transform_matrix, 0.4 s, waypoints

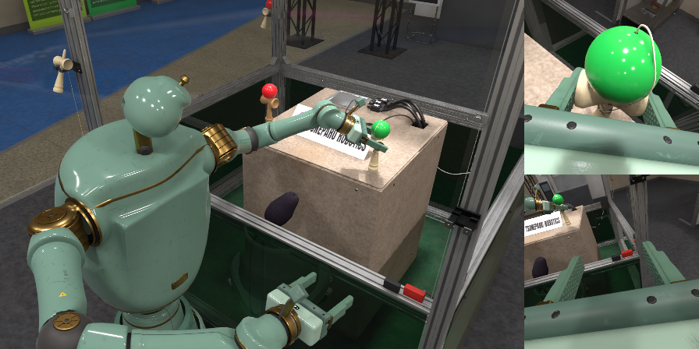R 595 4 1117, 11 98 -14, 99 -11 0, 77. L 377 718 1057, 76 47 -44, 52 -85 0, 70. Camera 881 -579 1798, -51 66 -54, 79 61 0
right matrix: 0.014 0.993 0.114 0.595 0.139 -0.115 0.984 0.004 0.990 0.002 -0.140 1.117; gripper: 0.077
left matrix: 0.376 0.524 0.764 0.377 0.226 -0.852 0.472 0.718 0.899 -0.005 -0.439 1.057; gripper: 0.070

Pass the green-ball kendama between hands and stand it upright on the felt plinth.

right matrix: 0.014 0.993 0.114 0.595 0.138 -0.115 0.984 0.004 0.990 0.002 -0.139 1.117
left matrix: 0.373 0.523 0.766 0.375 0.223 -0.852 0.473 0.722 0.901 -0.006 -0.435 1.031; gripper: 0.060
